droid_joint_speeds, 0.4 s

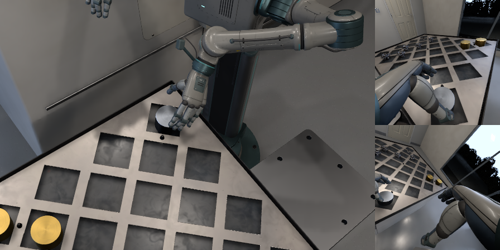R joints 170 38 49 97 -30 -89 65, 480 -138 339, 0 0 -100, 100 9 0, 93, tips 15 -10 122, 21 103 119, 4 105 123, -13 105 119, -28 101 98. L joints 136 49 55 126 49 70 -67, 538 81 99, 28 -49 -82, -81 -58 8, 93, tips 15 10 122, 21 -104 119, 4 -106 123, -12 -106 120, -28 -101 99. Torso joints 820. Camera 1249 495 1195, -51 -26 -82, -51 86 5

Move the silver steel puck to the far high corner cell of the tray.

[0.00, 0.00, 0.00, 0.00, 0.00, 0.00, 0.00, 0.00, 0.000, 0.000, 0.000, 0.000, 0.000, 0.000, 0.000, 0.000, 0.000, 0.000, 0.000, 0.000, 0.000, 0.000, 0.000, 0.23, 0.18, 0.02, -0.08, 0.29, 0.07, -0.42, 0.00, 0.000, 0.000, 0.000, 0.000, 0.000, 0.000, 0.000, 0.000, 0.000, 0.000, 0.000, 0.000, 0.000, 0.000, 0.000, 0.000]
